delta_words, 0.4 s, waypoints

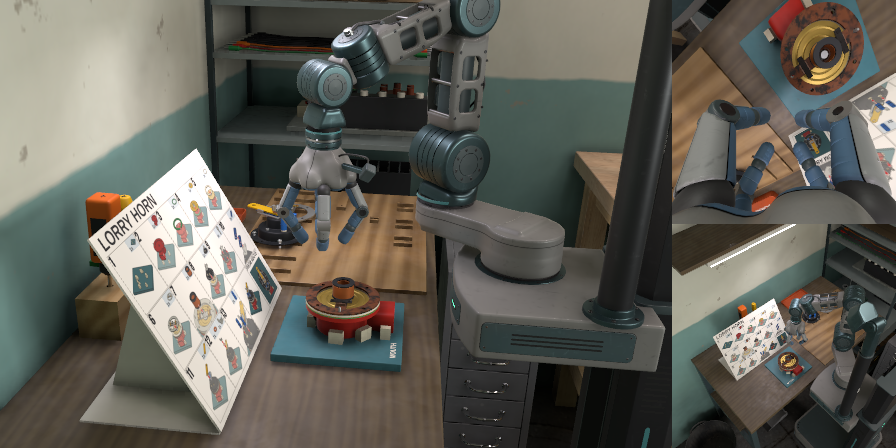R -15 447 1102, 0 100 1, -100 0 -6, 50, tips 0 -37 156, 33 0 155, 0 32 155, -33 0 155. Base. Camera 582, 1 36 93, 100 -2 0

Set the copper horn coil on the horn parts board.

R right 29 near 84 ccw 4 close 10t500508499i490500499m500491499r510500499 B500500500
